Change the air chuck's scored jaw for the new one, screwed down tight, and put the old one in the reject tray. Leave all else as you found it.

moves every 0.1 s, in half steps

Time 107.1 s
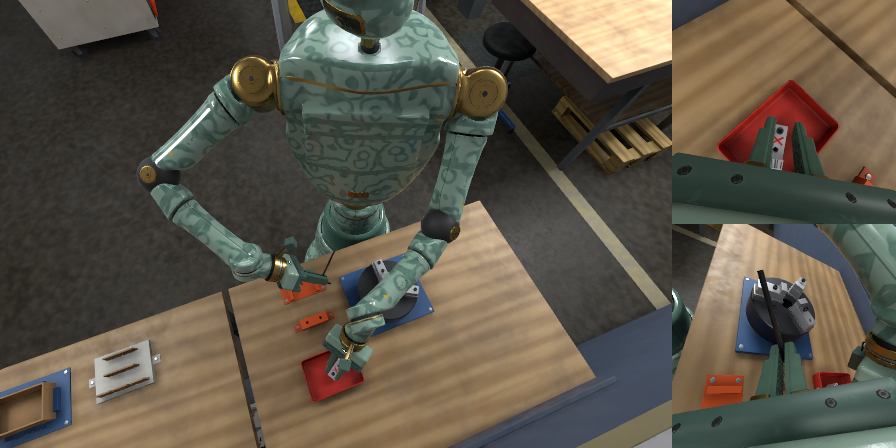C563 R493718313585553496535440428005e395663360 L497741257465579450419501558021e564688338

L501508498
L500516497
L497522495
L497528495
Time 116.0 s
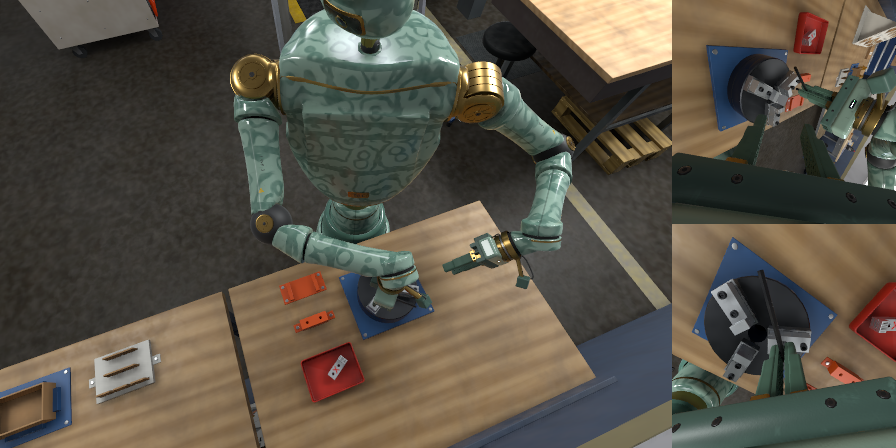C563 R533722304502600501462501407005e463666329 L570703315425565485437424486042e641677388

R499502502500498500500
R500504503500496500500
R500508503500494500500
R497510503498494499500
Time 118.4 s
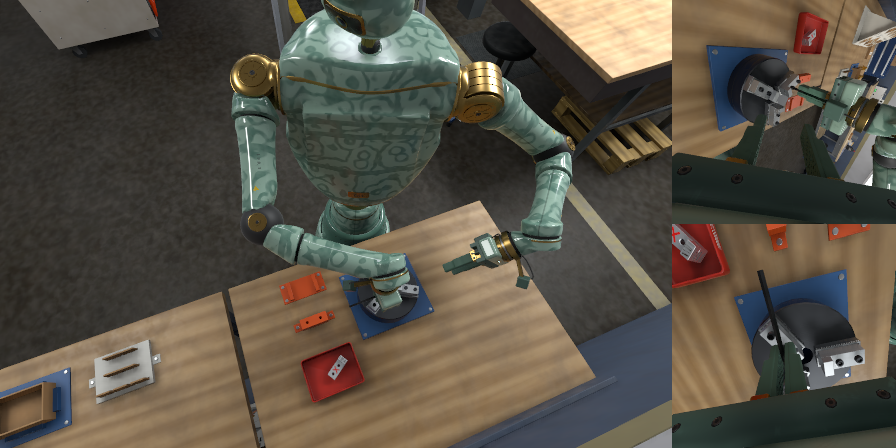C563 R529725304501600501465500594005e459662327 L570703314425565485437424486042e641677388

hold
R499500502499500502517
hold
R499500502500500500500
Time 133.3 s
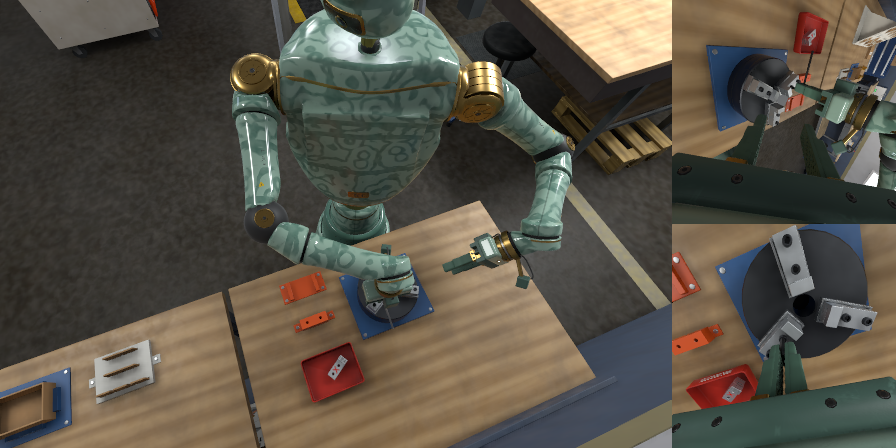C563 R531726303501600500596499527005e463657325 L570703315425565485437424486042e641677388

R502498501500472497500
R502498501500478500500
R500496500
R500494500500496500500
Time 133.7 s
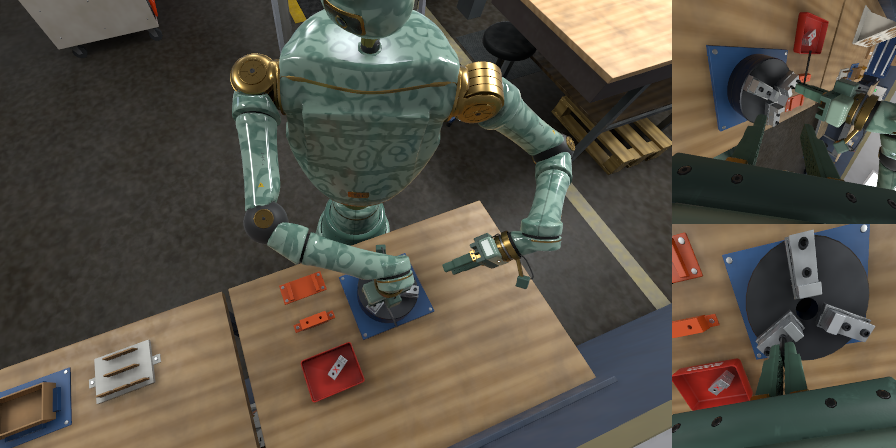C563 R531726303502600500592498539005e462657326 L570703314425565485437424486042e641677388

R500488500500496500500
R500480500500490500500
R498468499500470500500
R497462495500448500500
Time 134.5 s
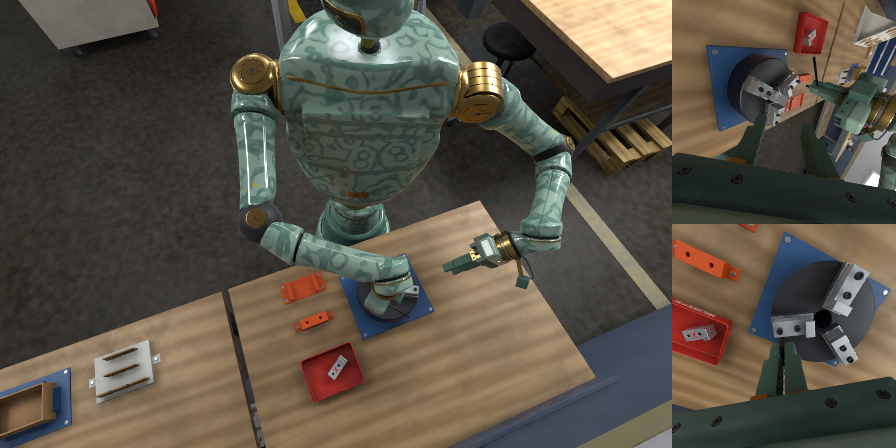C563 R529719299501600500550499587005e460655325 L570703314425565485437424486042e641677388

R495524496500474500500
R498518499500490500500
R500510500
hold
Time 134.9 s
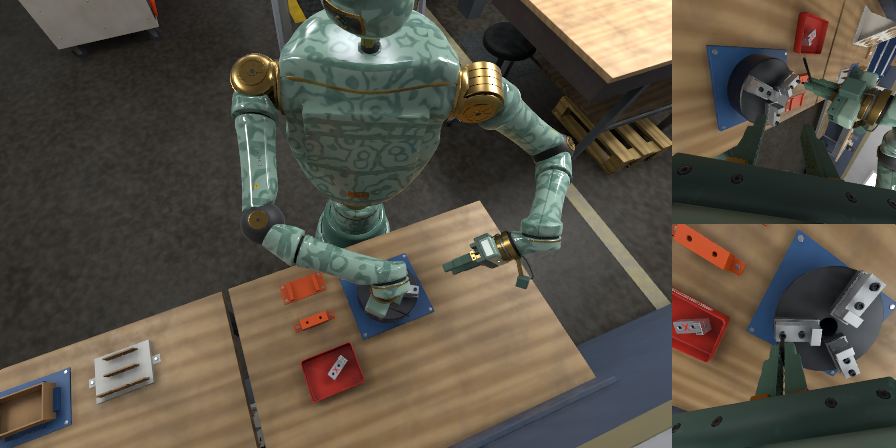C563 R528723299501600500543499591005e460658326 L570703314425565485437424486042e641677388

hold
R499502502500498500500
R500504500500494500500
R500508500500494500500
R502508501
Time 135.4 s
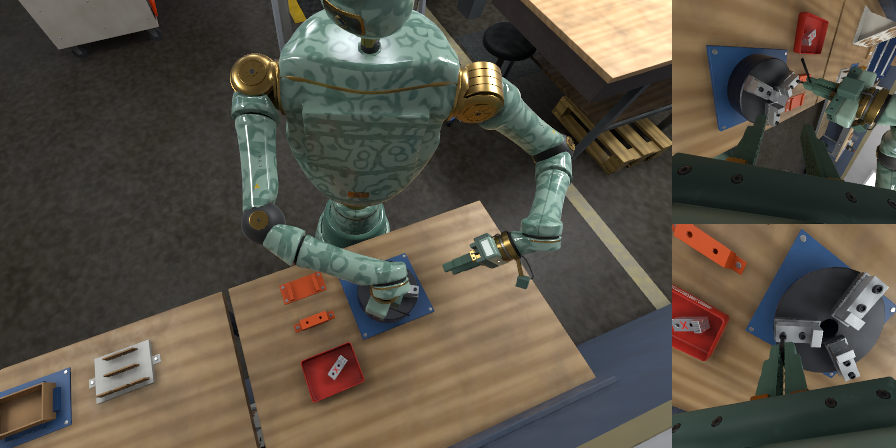C563 R528724299501600500540499592005e461659326 L570703314425565485437424486042e641677388

R502508501500506500500
R500506500500518500500
R498504499498532499500
R500504497498546499500
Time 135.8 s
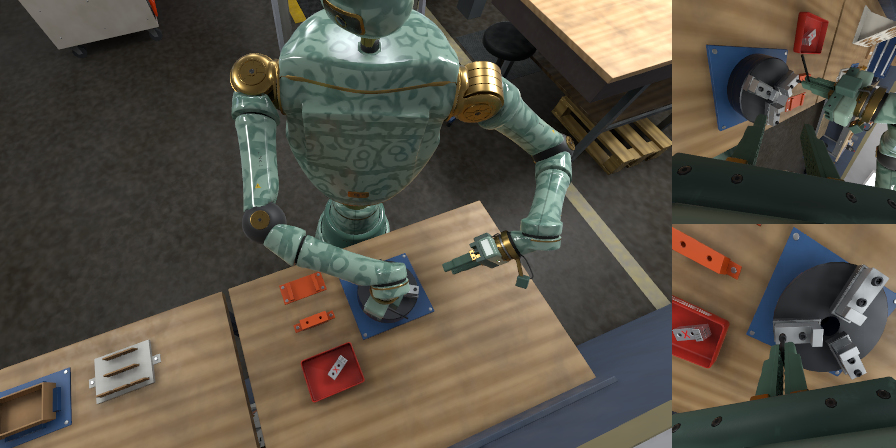C563 R528725299501600500551499586005e461659326 L569703315425565485437424486042e641677388

R498504496500562500500
R498500496500578500500
R495500496498594499500
R494500498498606499500
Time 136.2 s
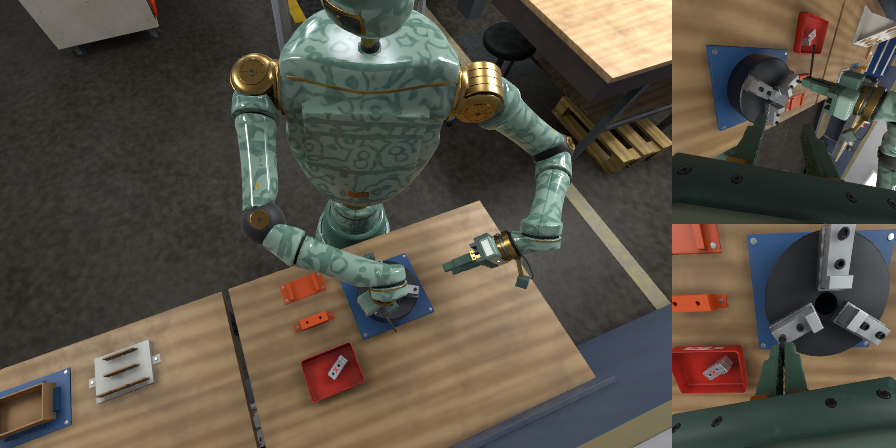C563 R527725298501600501589499545005e460658326 L569703315425565485437424486042e641677388

R493500499498612499500
R493500499500614500500
R492500501500610500500
R493500502500604500500
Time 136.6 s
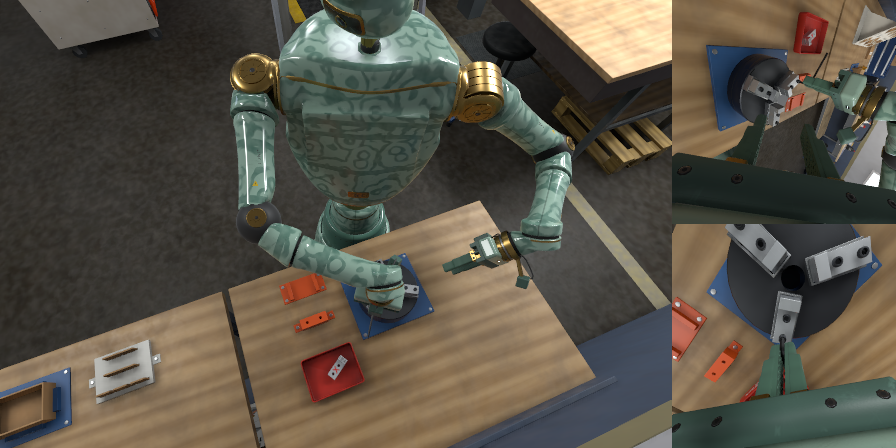C563 R526725298501600500594499465005e459655325 L570703315425565485437424486042e641677388

R495500503500584500500
R496500502500558500500
R497500500500530500500
hold
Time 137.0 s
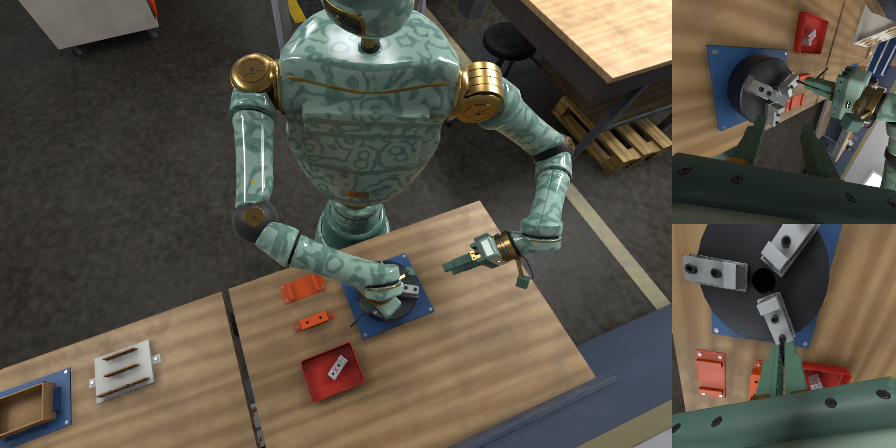C563 R525726299502600501568499427005e458653324 L570703315425565485437424486042e641677388

hold
R500500500499500502517
hold
hold
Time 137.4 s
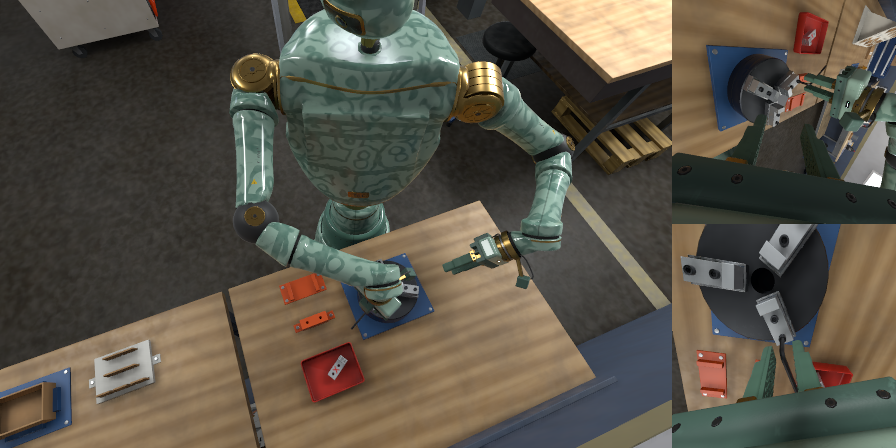C563 R525726298501600500568499426022e458653324 L570703314425565485437424486042e641677388

hold
R500498500
R500490500
R500480500
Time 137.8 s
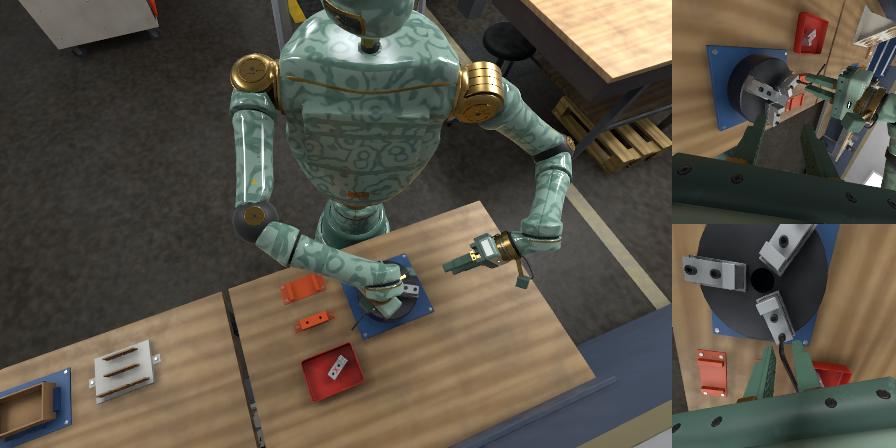C563 R525724298501600500568499426022e458652324 L570703314425565485437424486042e641677388

R500470497
R501466493
R502476481
R504490470500500500479
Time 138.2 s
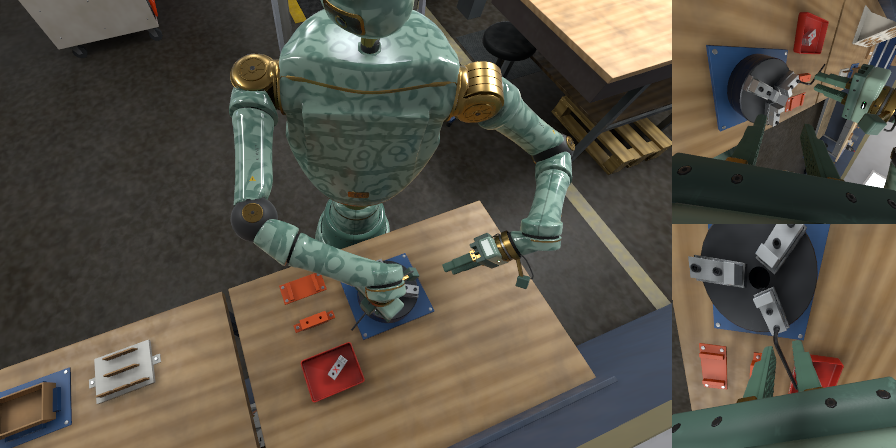C563 R525719295501600500568499426022e458649323 L570703315425565485437424486042e641677388

R507500469
R504502475
hold
R500500497
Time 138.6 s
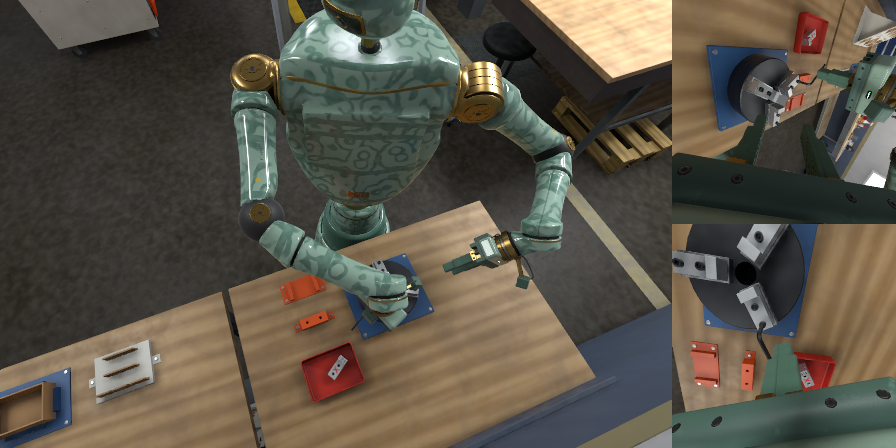C563 R526719291501600500568499426000e462649324 L570703314425565485437424486042e641677388

hold
hold
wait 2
R500510500
R503522500
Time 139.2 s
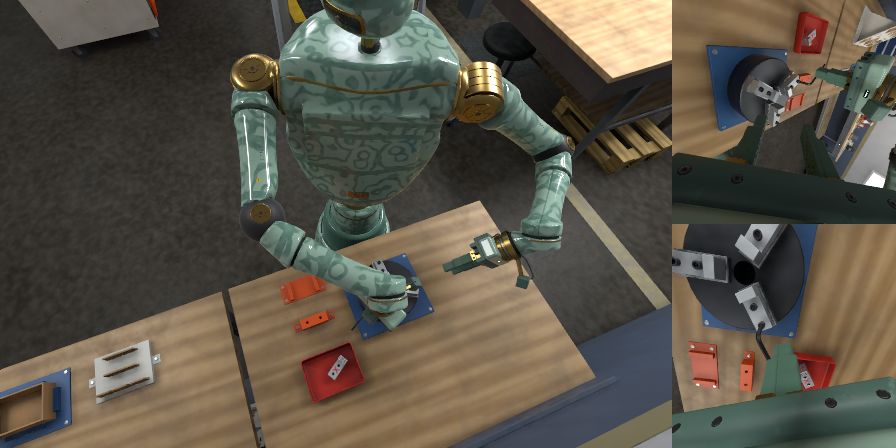C563 R526721291501600500568499426000e462650324 L570703315425565485437424486042e641677388

R504532501
R502532501500498500500
R494520501500496500500
R487508503498496499500
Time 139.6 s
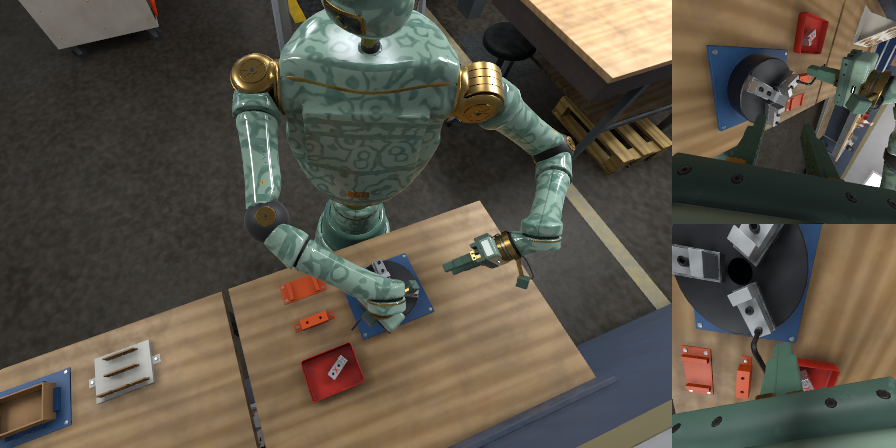C563 R526726291501600500569499427000e464654325 L570703314425565485437424486042e641677388

R481502505498492499500
R474500510500488500500
R468498521500486500500
R469498532500482500500
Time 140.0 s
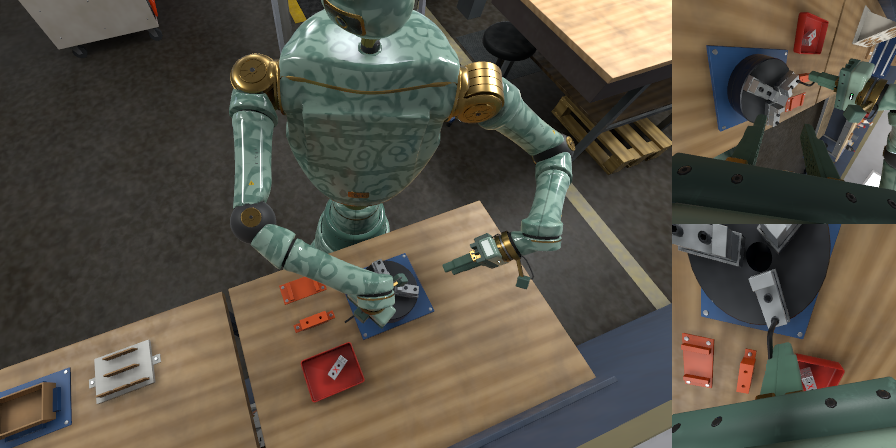C563 R520726294502600499575498434000e456654324 L570703314425565485437424486042e641677388

R478500544502478501500
R490500554502478501500
R510500554500478500500
R530500549500476500500
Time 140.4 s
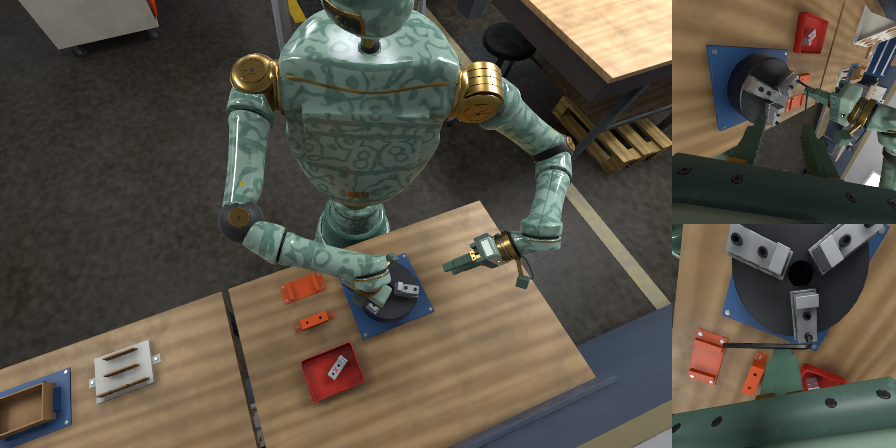C563 R520727305502600499585498448000e450654325 L569703315425565485437424486042e641677388

R548500533502474501500
R557500515502474501500
R555498493500476500500
R547498474500476500500
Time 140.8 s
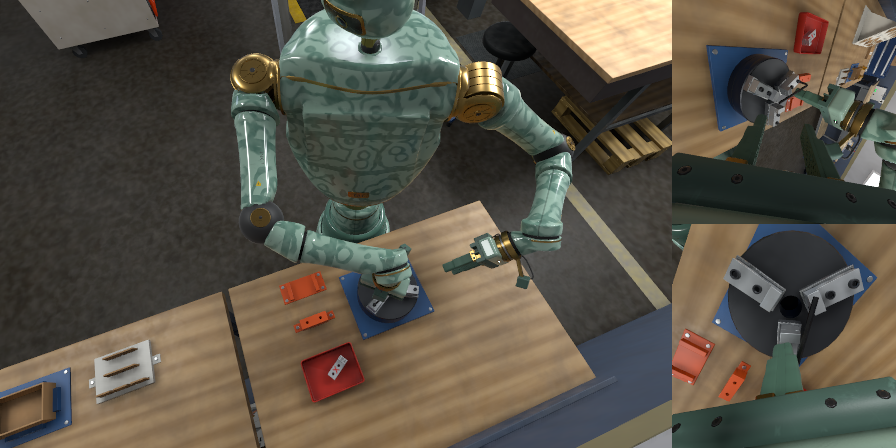C563 R531726306501600500594499465000e460655325 L570703315425565485437424486042e641677388

R532498457501476498500
R517500447501476498500
R493500445498476499500
R472500449497476500500
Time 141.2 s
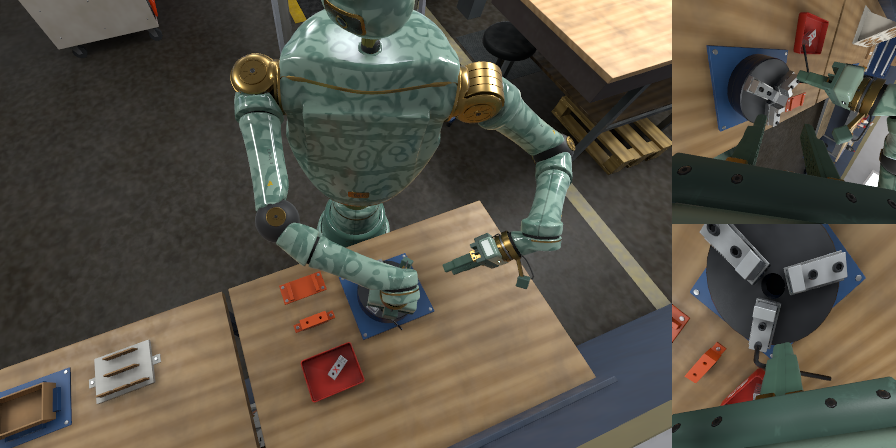C563 R533727295501600501598499483000e468656326 L570703314425565485437424486042e641677388

R455498464498476499500
R444500483498474499500
R442500505500476500500
R449500525500476500500
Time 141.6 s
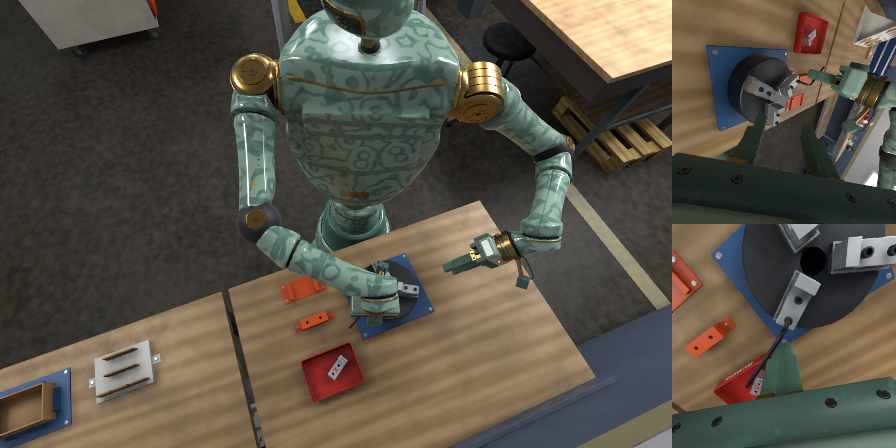C563 R523727292502600500600498499000e459657325 L570703314425565485437424486042e641677388

R465500544500476500500
R482500555500476500500
R503500557500476503500
R523500552502476501500
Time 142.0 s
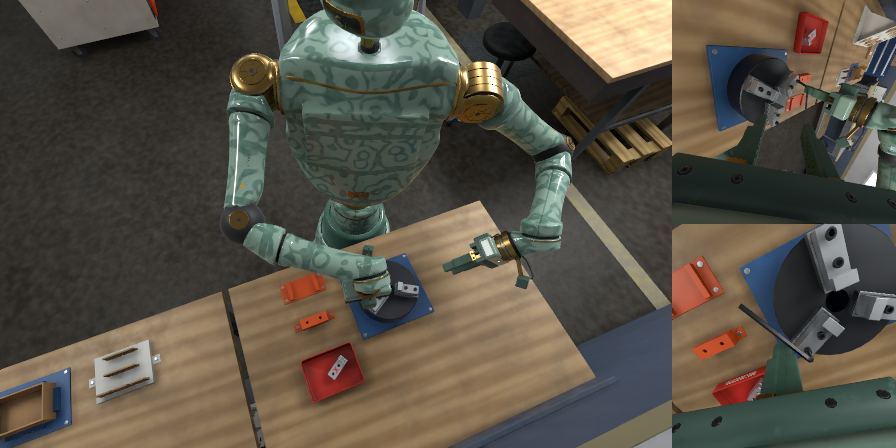C563 R520727304501600500598499520000e450657326 L569703315425565485437424486042e641677388

R543500539502476501500
R554500523500476500500
R557500500500474500500
R552498477500474500500
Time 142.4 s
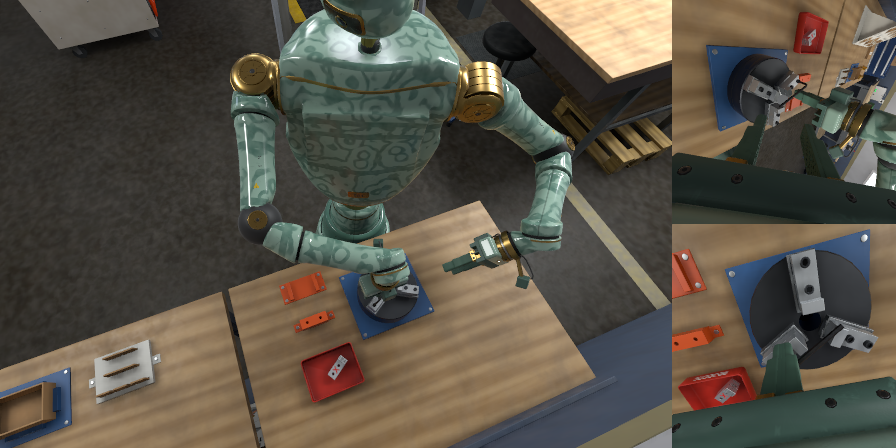C563 R531727307501600500593499538000e459658326 L570703315425565485437424486042e641677388

R537498460500476500500
R521498448500476500500
R498500445500476500500
R480500448498476499500
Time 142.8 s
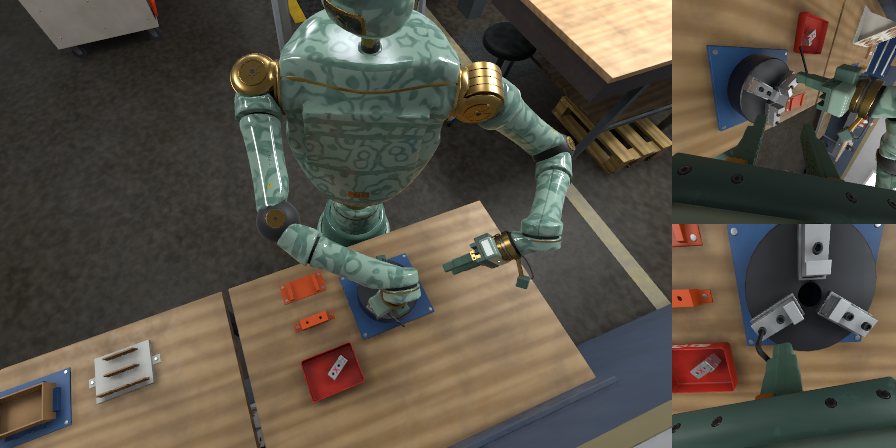C563 R534727296501600501584499554000e468659327 L570703314425565485437424486042e641677388

R460500460498476499500
R448498476498476499500
R442500499500476500500
R447500521500476500500
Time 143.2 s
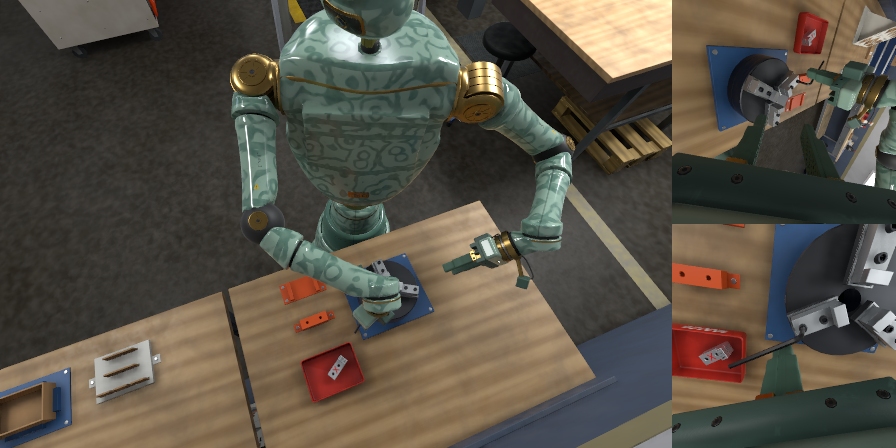C563 R523727293502600500573499568000e460659326 L570703314425565485437424486042e641677388

R459500539500476500500
R474500551500476500500
R496500556500476500500
R517500555502476501500
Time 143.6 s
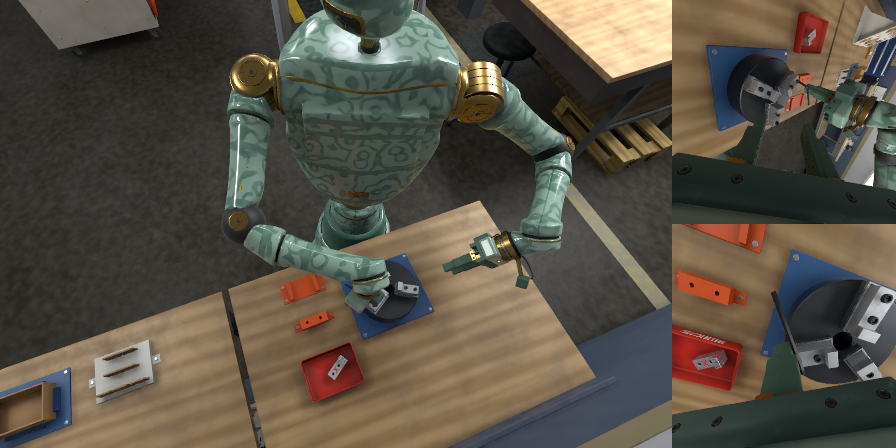C563 R519727303502600499559499581000e450660327 L569703315425565485437424486042e641677388

R539500541502476501500
R553500527502474501500
R556500507500474500500
R553498486500476500500
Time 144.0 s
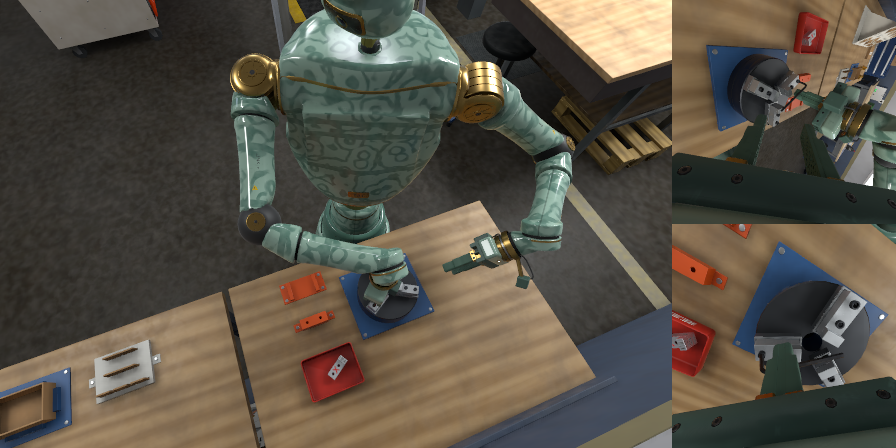C563 R530727307501600500543499590000e458661327 L570703315425565485437424486042e641677388

R542498464500476500500
R526500452500476500500
R505500445498476499500
R484498446498476499500
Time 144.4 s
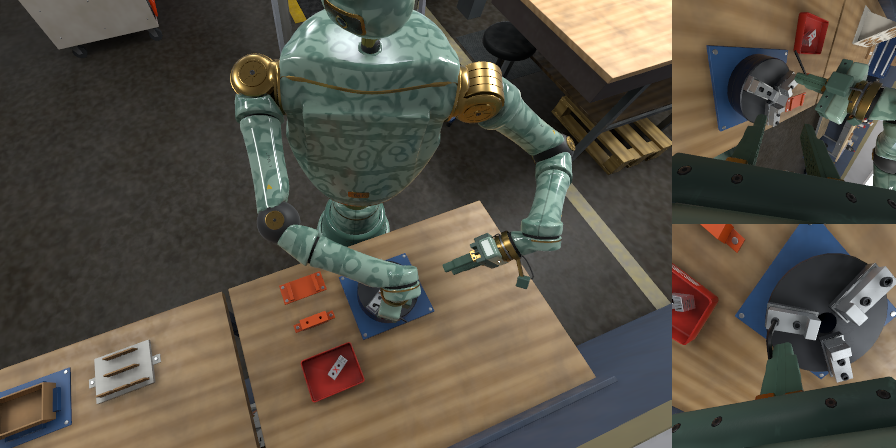C563 R534727297501600500526499597000e468661328 L570703314425565485437424486042e641677388

R464498456498476499500
R451500471498476499500
R444500493500476500500
R445500515500476500500
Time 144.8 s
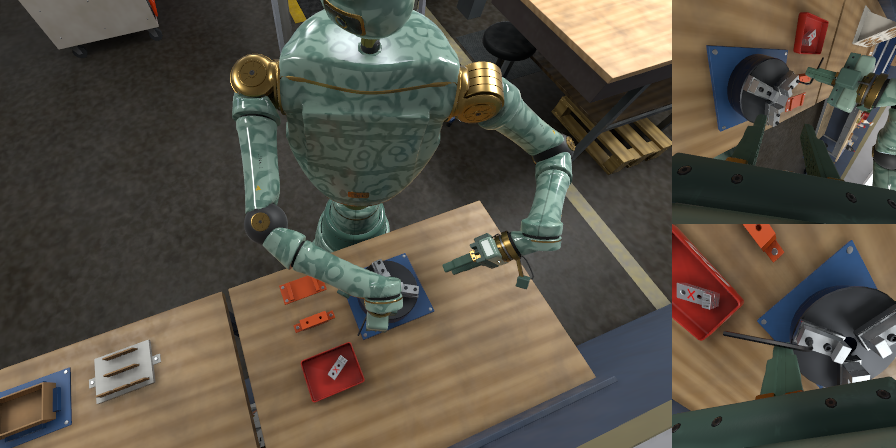C563 R524727292502600500507500600000e461662327 L570703314425565485437424486042e641677388

R455500533500476500500
R470500547500476500500
R489500555500476500500
R510500557502476501500
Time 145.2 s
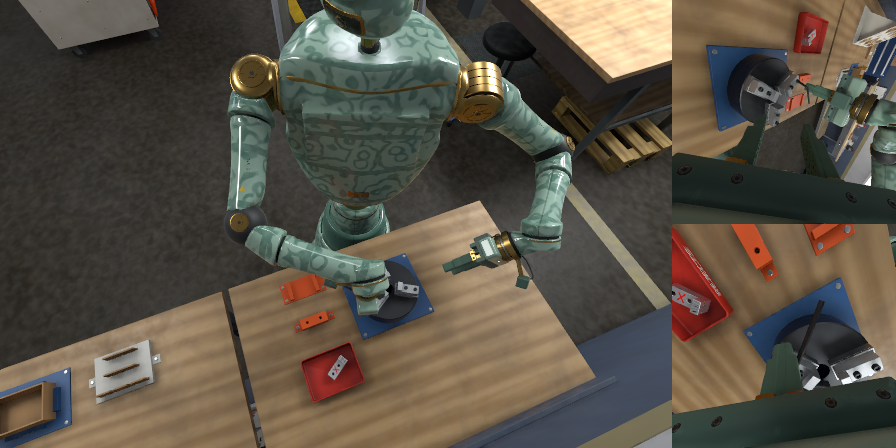C563 R519727302502600500489501599000e450663328 L569703314425565485437424486042e641677388

R532500546502476501500
R545500534500476500500
R547500518500478500500
R544498502502482501500
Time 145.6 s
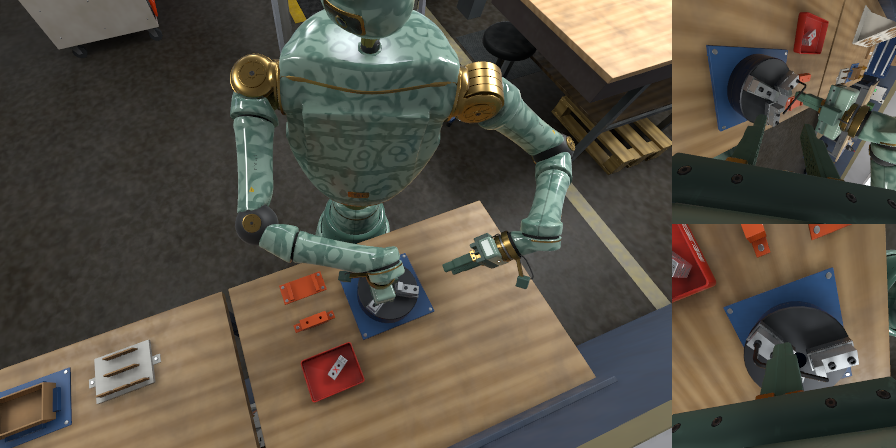C563 R528727308502600500472500596000e456664328 L570703315425565485437424486042e641677388

R536498493500486500500
R527498489500488500500
R516498490500492500500
R508494493498496499500
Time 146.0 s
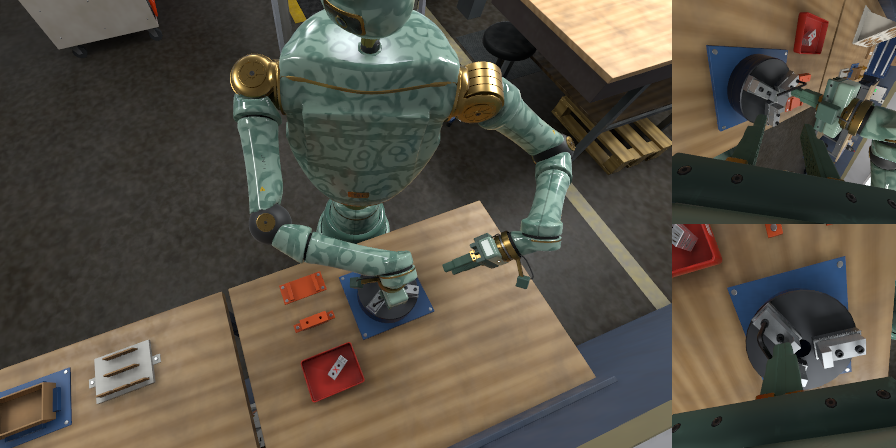C563 R533727306501600501465500594000e463664328 L570703314425565485437424486042e641677388

R501482498498498499500
R494470501499498502500
R486468492497500507500
R484474479494500513522
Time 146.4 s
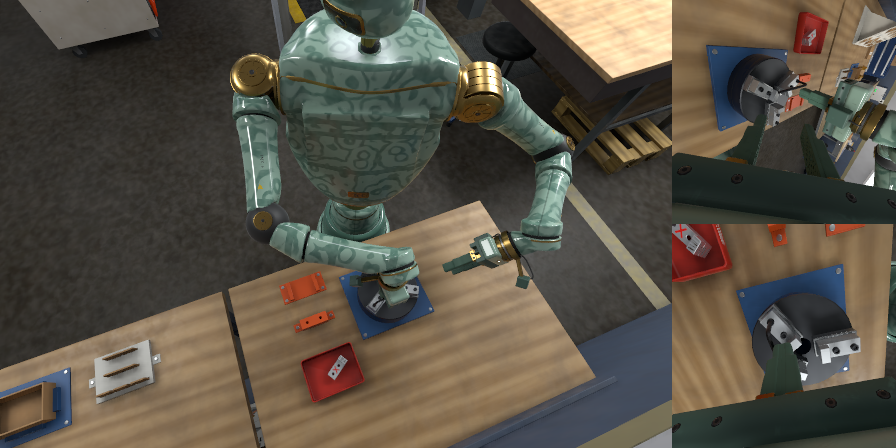C563 R531721305498600498464501593002e463660327 L570703315425565485437424486042e641677388

R483488476493500518500
R486498479495500516500
R491500485497500510500
hold
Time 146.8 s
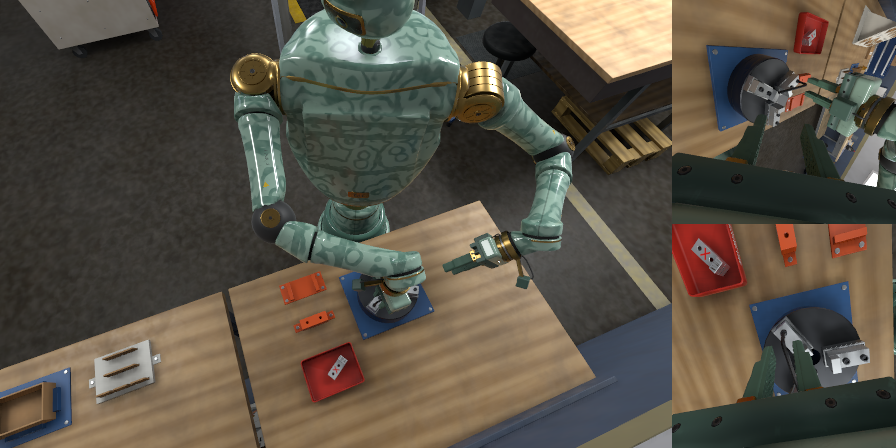C563 R529721301489599495464500593022e466657326 L570703314425565485437424486042e641677388

R499500502
hold
hold
R500504500501496498500
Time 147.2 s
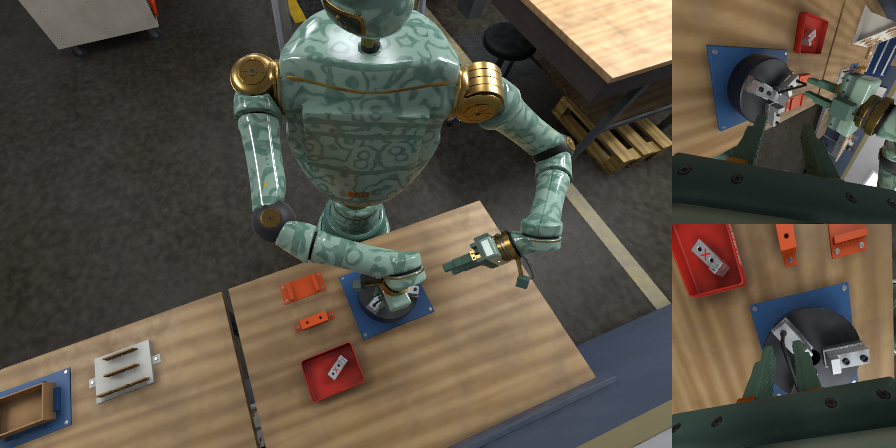C563 R529721301489599495464500593022e466657326 L570703314425565485437424486042e641677388

R499508502503492500500
R499514502503490500500
R499520502503492500500
R499520502
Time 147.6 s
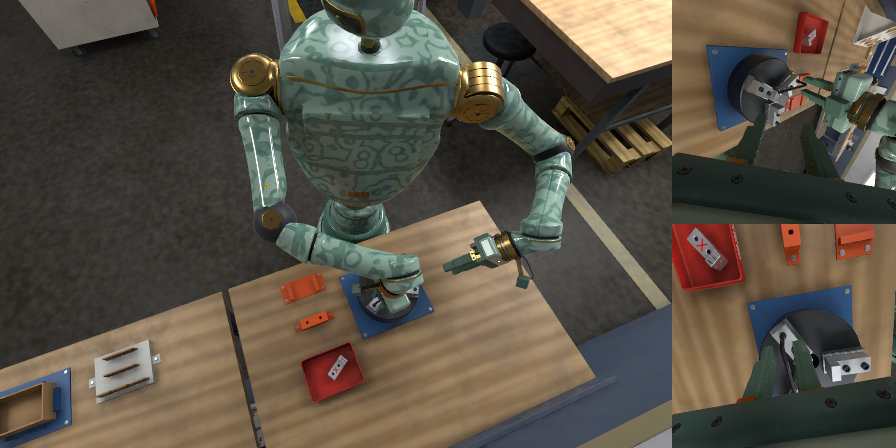C563 R529725301489599497458498591022e467659327 L570703314425565485437424486042e641677388

R499516502500498500500
R500510500
hold
hold
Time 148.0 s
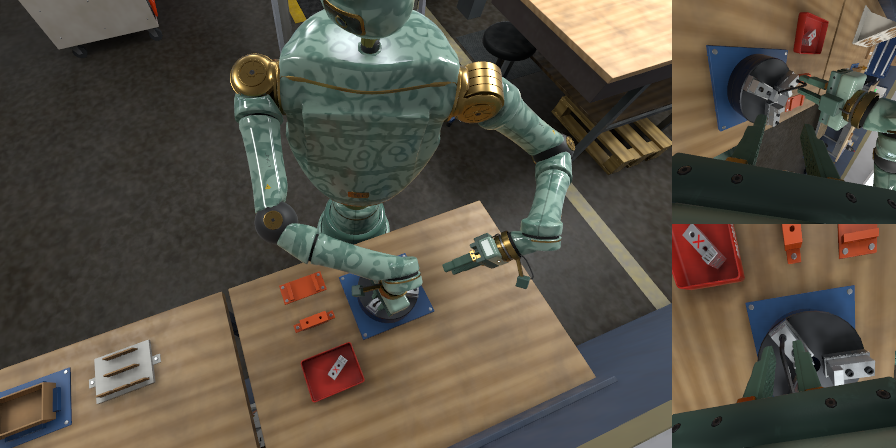C563 R529726301489599497458498591022e467661327 L570703314425565485437424486042e641677388

R499500502500500500478
hold
hold
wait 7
R500500500499516494500
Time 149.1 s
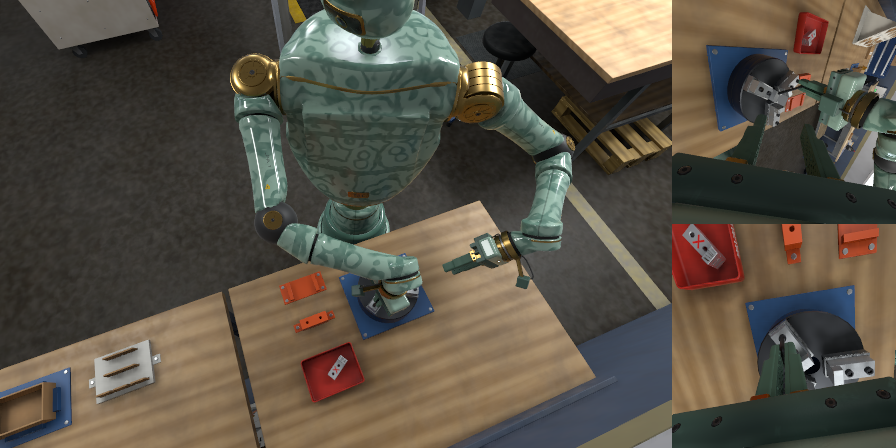C563 R529727301489599497458498591005e467661327 L570703314425565485437424486042e641677388

R498500499499536489500
R497500497500562484500
R497500495501586483500
R497500495502598488500
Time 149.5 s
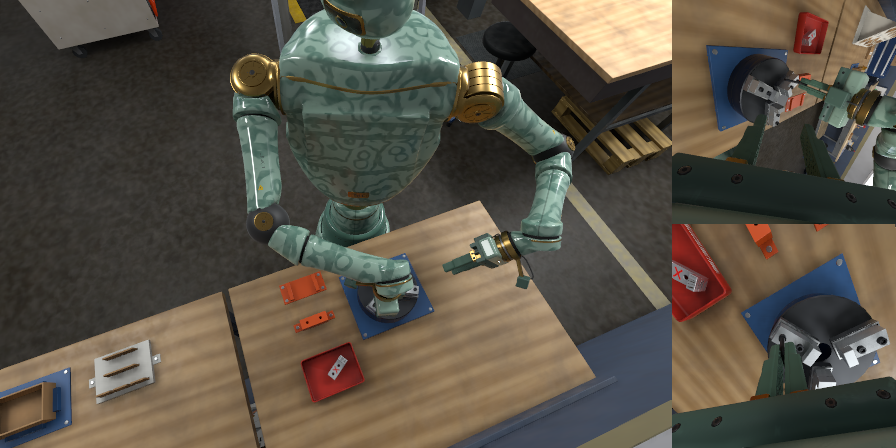C563 R529726300499600499500501600005e462661327 L570703314425565485437424486042e641677388

R497500495499598494500
R495500496500592497500
R495500496500584500500
R494500498502572501500
